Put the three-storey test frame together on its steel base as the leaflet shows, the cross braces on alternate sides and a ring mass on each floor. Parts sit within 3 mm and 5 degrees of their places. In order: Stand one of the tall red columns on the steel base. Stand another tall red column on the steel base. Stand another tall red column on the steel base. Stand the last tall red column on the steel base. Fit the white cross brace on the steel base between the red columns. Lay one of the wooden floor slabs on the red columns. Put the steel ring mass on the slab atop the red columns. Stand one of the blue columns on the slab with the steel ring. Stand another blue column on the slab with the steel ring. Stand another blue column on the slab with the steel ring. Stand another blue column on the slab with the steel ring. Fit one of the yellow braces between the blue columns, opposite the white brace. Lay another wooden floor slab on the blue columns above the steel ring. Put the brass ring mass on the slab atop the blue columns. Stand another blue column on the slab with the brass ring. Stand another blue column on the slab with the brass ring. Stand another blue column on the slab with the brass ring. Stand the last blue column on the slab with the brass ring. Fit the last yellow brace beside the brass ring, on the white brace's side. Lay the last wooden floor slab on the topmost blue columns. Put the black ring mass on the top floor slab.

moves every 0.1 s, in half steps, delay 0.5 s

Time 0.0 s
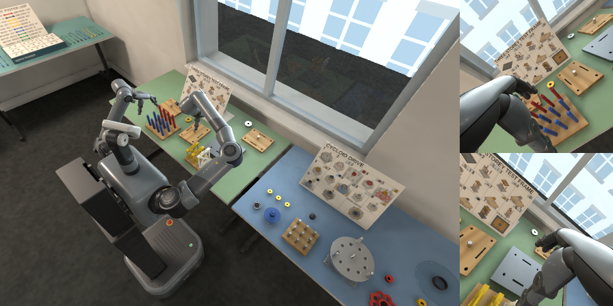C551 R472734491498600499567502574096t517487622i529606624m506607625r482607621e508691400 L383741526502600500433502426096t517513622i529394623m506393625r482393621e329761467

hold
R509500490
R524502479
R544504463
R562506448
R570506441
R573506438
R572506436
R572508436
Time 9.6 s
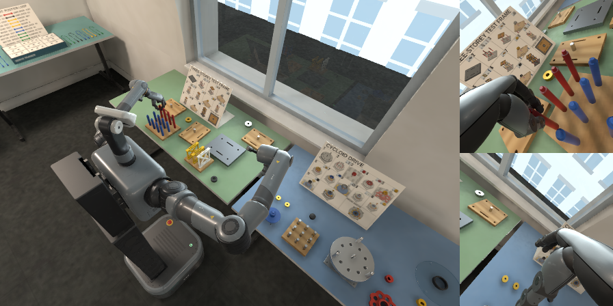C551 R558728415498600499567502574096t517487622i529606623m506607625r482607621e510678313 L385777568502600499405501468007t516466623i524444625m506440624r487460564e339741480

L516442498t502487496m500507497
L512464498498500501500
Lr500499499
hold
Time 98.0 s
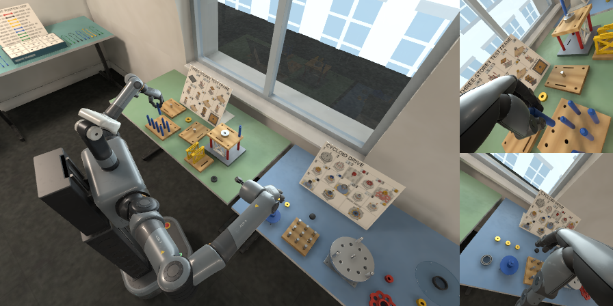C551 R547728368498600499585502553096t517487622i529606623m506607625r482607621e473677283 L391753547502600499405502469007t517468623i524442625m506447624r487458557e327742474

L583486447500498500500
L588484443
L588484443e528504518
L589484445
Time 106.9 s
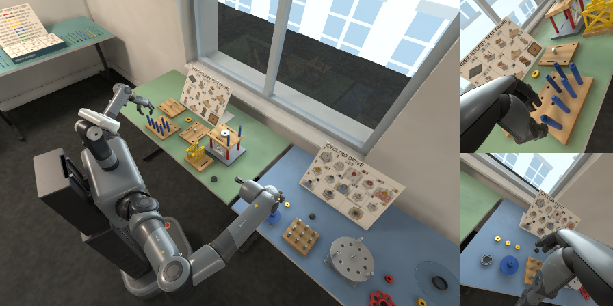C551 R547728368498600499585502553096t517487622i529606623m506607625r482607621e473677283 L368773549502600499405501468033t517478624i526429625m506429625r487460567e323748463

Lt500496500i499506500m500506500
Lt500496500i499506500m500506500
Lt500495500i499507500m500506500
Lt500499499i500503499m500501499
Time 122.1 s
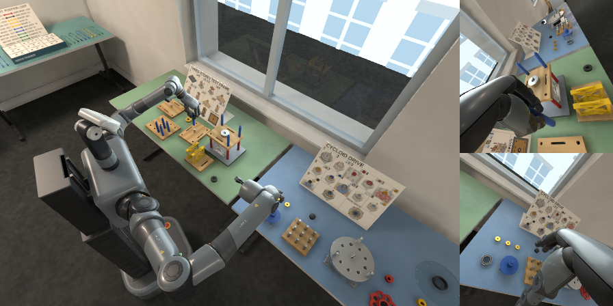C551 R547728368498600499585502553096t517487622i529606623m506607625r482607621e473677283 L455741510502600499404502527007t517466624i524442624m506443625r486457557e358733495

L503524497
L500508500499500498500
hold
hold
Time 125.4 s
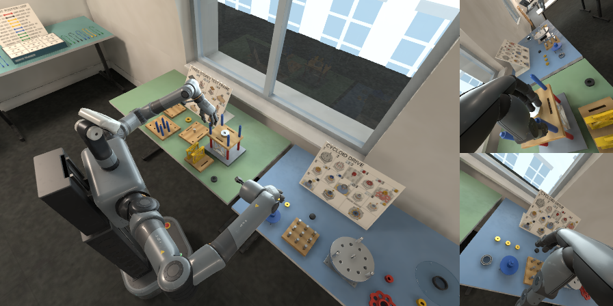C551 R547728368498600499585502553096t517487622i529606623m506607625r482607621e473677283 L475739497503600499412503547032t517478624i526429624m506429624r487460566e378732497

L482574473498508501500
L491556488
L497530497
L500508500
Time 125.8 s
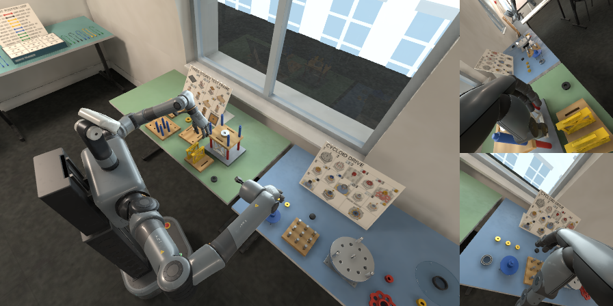C551 R547728368498600499585502553096t517487622i529606623m506607625r482607621e473677283 L464753483501600498420502560032t517478624i526429624m506429624r487460567e367739493

hold
hold
L501518502t500497500i500502500m500502500
L503536503503500501500t500495500i500504500m500505500
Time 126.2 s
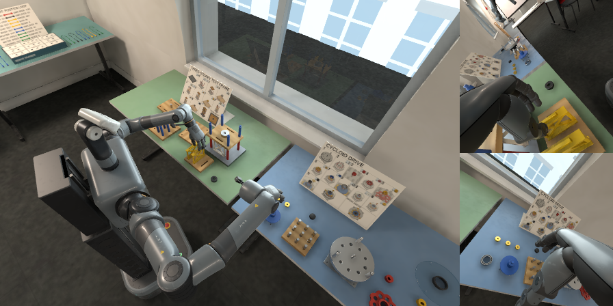C551 R547728368498600499585502553096t517487622i529606623m506607625r482607621e473677283 L460769477500600498424502565032t517478624i526429624m506429624r487460567e360745488

L503536503t500495500
L501526502t500495500i500504500m500505500
L498516501t500496500i500504500m500505500
Lt500496500i500504500m500505500
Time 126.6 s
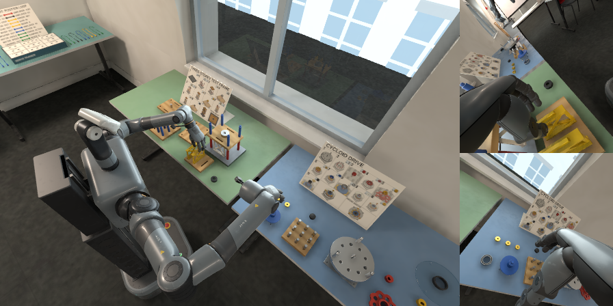C551 R547728368498600499585502553096t517487622i529606623m506607625r482607621e473677283 L460770477501600498424502565032t517478624i526429624m506429624r487460567e359745488

L500500500t500496500i500504500m500505500
Lt500496500i500504500m500505500
Lt500501500i500504500m500501500
Lt500501500i500504500m500499500
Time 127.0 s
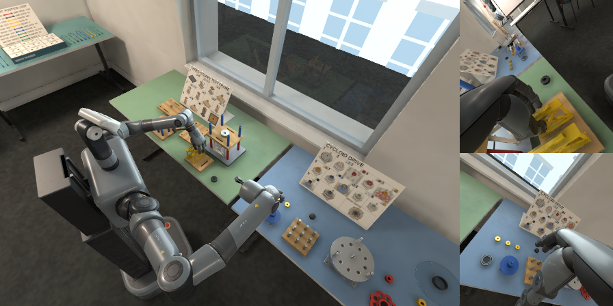C551 R547728368498600499585502553096t517487622i529606623m506607625r482607621e473677283 L460777477500600498424501565021t517472624i525433624m506435624r487460567e359746487

Li500505500
L500500500t500495499i500501500m500502499
L500498500t501489497i500502499m500505498r500500498
L500488500499500498500t501484496i500503498m500507497r500500497
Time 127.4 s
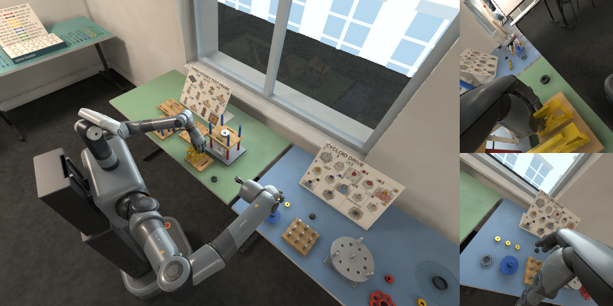C551 R547728368498600499585502553096t517487622i529606623m506607625r482607621e473677283 L460778477500600499424501565014t517469624i525438624m506439625r487460567e359747487

L500474500i500506498m500507498
L502454499498498501500r500500497
L506434498498496501500t501488496m500507497r500500497
L517414500500490500500
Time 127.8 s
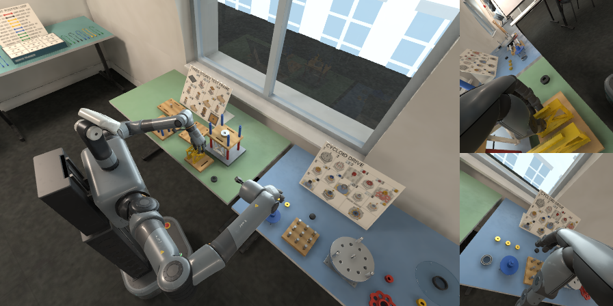C551 R547728368498600499585502553096t517487622i529606623m506607625r482607621e473677283 L460778477500600499424501565014t517470624i525440625m506439624r487460567e359747487

L530402500500482500500r500500497
L542400500500474500500
L552408496500468500500e564476517
L556420497500466500500r500499497
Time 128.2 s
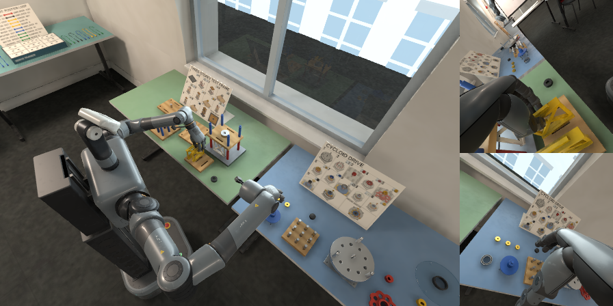C551 R547728368498600499585502553096t517487622i529606623m506607625r482607621e473677283 L460770477500600498424502564011t517467624i525439625m506440625r487460563e360745488

L559430498500464500500
L554442502500464500500
L546454505499468498500
L527474503501482497500r500498499
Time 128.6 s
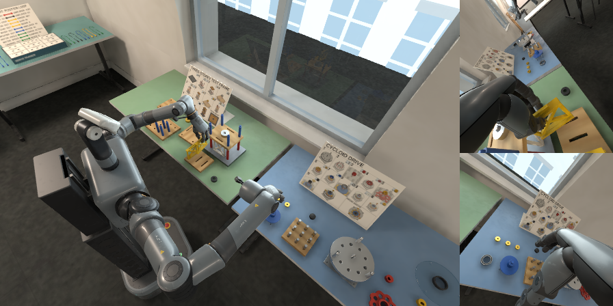C551 R547728368498600499585502553096t517487622i529606623m506607625r482607621e473677283 L468749477501600498414502552011t517467623i525439625m506440624r487460560e368740492

hold
L498498501
hold
hold
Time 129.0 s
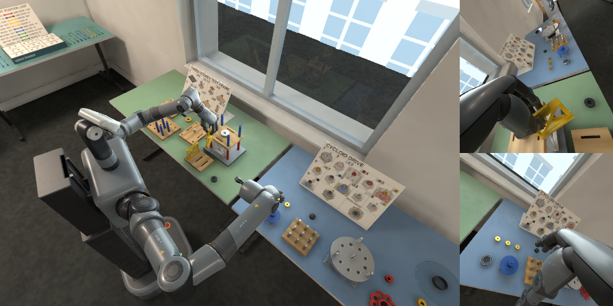C551 R547728368498600499585502553096t517487622i529606623m506607625r482607621e473677283 L480735476501600498404501527011t517467623i525439625m506440624r487459557e382734495

hold
L511498513500486500500
L523496530500472500500
L530494536500466500500
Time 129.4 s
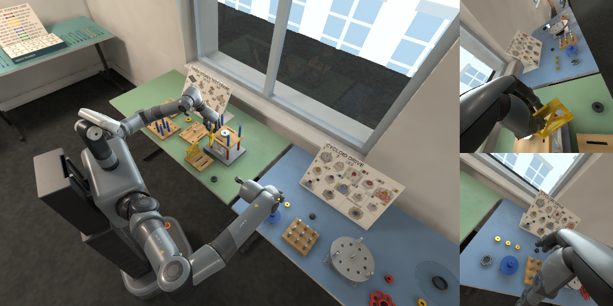C551 R547728368498600499585502553096t517487622i529606623m506607625r482607621e473677283 L482733477502600499403502522011t517467623i525439625m506440624r486457556e385732495

L531494538499464498500
L531494538499464498500
L529492539500464500500
L529494539500464500500
L529496539501464497500
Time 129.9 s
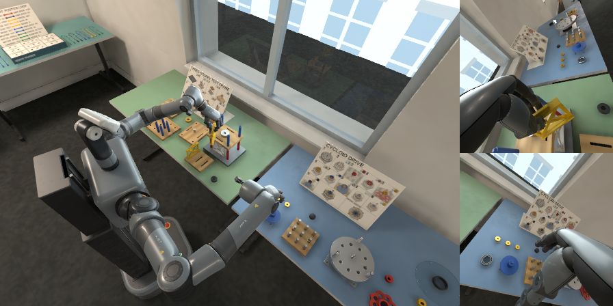C551 R547728368498600499585502553096t517487622i529606623m506607625r482607621e473677283 L484732480502600499401502512011t517467623i525439625m506440624r486457556e387731495

L531496538501464497500t502488497i499507498
L533496537502464499500
L533498537502464499500
L531502538500464500500
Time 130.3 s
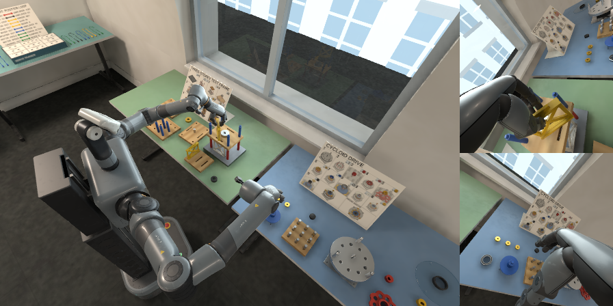C551 R547728368498600499585502553096t517487622i529606623m506607625r482607621e473677283 L491731488502600498401502485011t517467623i525439625m506440624r486457556e392729495

L531506538499464498500
L531512538502464499500
L527524535502468499500
L523536528502474499500
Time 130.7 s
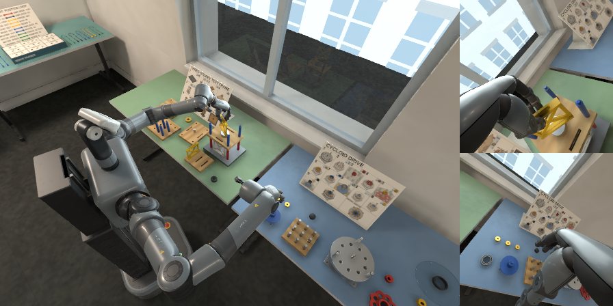C551 R547728368498600499585502553096t517487622i529606623m506607625r482607621e473677283 L498730496503600499409502458011t517468624i525440625m506440624r486457556e398726494

L512540515502484499500
L503534503
L500520500
hold
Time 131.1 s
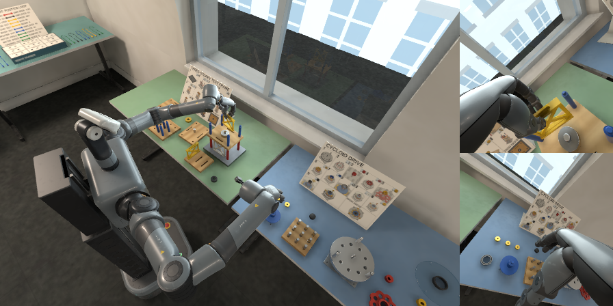C551 R547728368498600499585502553096t517487622i529606623m506607625r482607621e473677283 L506732504503600500424502435011t517468624i525440625m506440624r486457556e405724492

hold
hold
hold
L499500503497502499500
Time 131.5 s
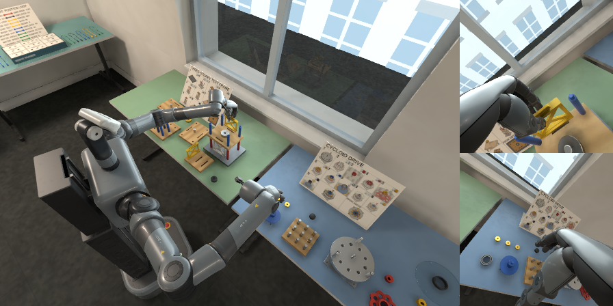C551 R547728368498600499585502553096t517487622i529606623m506607625r482607621e473677283 L509740508503600501433503426011t517468624i525440625m506440624r486457556e408726490

L499502503493502498500
L499506503496502499500
L501508502
L500512500
L499516498t500488496i499507497m500506498
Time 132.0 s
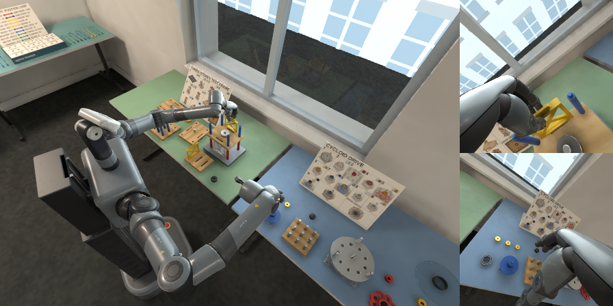C551 R547728368498600499585502553096t517487622i529606623m506607625r482607621e473677283 L509741508503600501433503426011t517468624i525440625m506440624r486457556e408726490

L499516498
L500512500
hold
hold
